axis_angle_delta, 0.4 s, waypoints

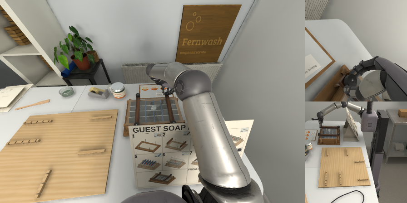R 595 -150 102, 0 0 -100, -4 -100 0, 24, tips 13 19 104, 21 56 105, 6 57 105, -8 36 47. Base. Head -6 49. Camera 130 -8 563, 66 -6 -75, -10 -100 0

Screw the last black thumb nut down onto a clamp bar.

position: 0.0 0.0 0.1; rotation: 0.00 0.00 1.00 43.6; gripper: 3.7; thumb: 0.0 -0.5 0.0; index: -0.1 0.7 0.0; middle: 0.0 0.7 0.0; ring: 0.0 0.0 0.6
base: 0.0 0.0 0.0
